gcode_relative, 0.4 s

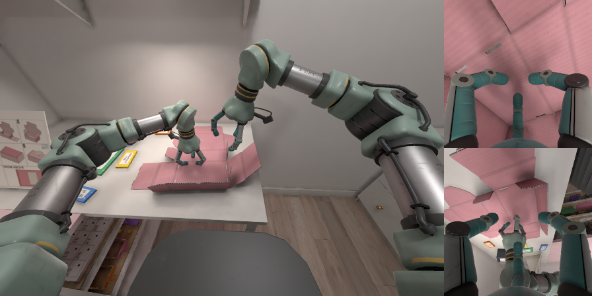R 515 4 205, 2 28 -96, -74 65 18, 71, tips 0 -46 146, 41 23 147, -34 19 145. L 559 156 27, -1 0 -100, 100 8 -1, 37, tips 0 27 133, 23 -13 133, -23 -14 133. Base. Camera 111 5 518, 74 3 -67, 5 -100 0

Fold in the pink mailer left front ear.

T1 G91 G1 X-1.0 Y38.2 Z-0.9 A-9.0 B2.1 C-23.7 S84.4
T1 M100 (thumb) 0.0 -18.5 3.3
T1 M100 (index) 18.6 11.5 2.7
T1 M100 (middle) -25.6 15.1 6.0
T2 G91 G1 X-39.4 Y7.3 Z66.1 A-4.2 B-0.2 C0.0 S27.2
T2 M100 (thumb) 0.0 -3.4 -0.6
T2 M100 (index) -1.8 0.5 0.3
T2 M100 (middle) 3.3 2.5 0.7
